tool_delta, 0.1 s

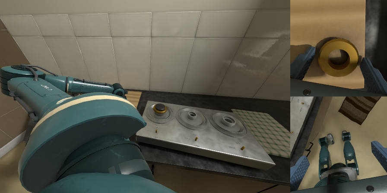R 377 14 4, 0 100 0, 50 0 -87, 110. L -129 460 453, 6 99 13, 91 0 -42, 80. Base. Head 60 34. Camera 493, 0 56 83, 100 0 0

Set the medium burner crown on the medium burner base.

L500501504
